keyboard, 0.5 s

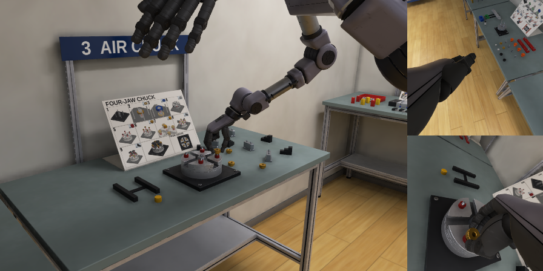R 55 454 1267, 0 100 0, -99 0 -14, 19, tips 15 28 124, 22 63 125, 5 62 125, -12 42 57, -28 39 51. L -19 8 562, -6 87 50, 64 -35 69, 29, tips 55 -104 74, 30 -143 97, 5 -154 102, -20 -144 98, -44 -120 88. Base. Camera 1410, 0 30 95, 100 -1 0

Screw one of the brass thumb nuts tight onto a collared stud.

R> a1 r1 w1 e12 x14 ring 0 1 -1 little 0 1 0 L> x1 little 0 -1 -1
